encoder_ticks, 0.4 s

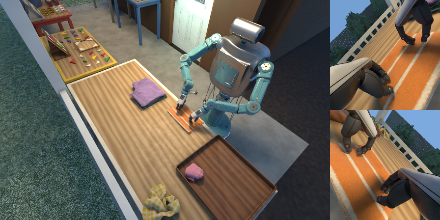R joints 59 25 -75 87 29 -58 50, 552 -68 829, 1 1 -100, 95 31 2, 18, tips 15 30 125, 21 63 126, 4 63 125. L joints 60 29 -76 88 31 -57 50, 554 100 829, 1 -1 -100, -96 29 -1, 18, tips 15 -30 125, 21 -63 125, 4 -63 126. Torso joints 328. Base. Camera 1275 599 1970, -40 -49 -77, -80 60 4
2718,2327,1192,3032,2374,1384,2618,18,15,30,125,21,63,126,4,63,125,2727,2379,1182,3050,2398,1405,2616,18,15,-30,125,21,-63,125,4,-63,126,328,0,0,2048

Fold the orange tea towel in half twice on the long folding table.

2710,2316,1190,3003,2366,1406,2614,18,15,30,125,21,63,126,4,64,125,2718,2367,1180,3021,2391,1426,2611,18,15,-30,125,21,-64,126,4,-63,126,328,0,0,2048
